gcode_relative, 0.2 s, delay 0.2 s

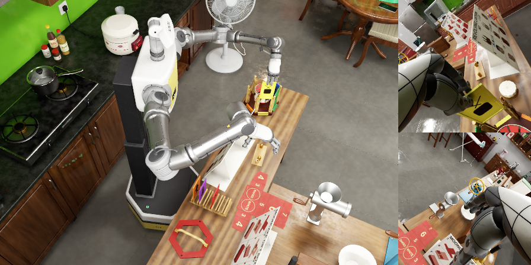R 558 -400 643, 0 0 -100, 100 0 0, 104, tips 9 -10 133, 25 112 135, 6 113 135, -11 113 131. L 643 322 297, 1 -8 -100, -2 100 -8, 0, tips 17 -41 134, 25 -58 136, 6 -56 135, -11 -47 60. Base. Camera 408 -1304 1898, -7 60 -80, 99 13 1

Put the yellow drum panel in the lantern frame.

T2 G91 G1 X0.4 Y-0.6 Z-7.0 A0.0 B0.0 C0.0 S0.2
T2 M100 (thumb) 0.0 1.0 0.0
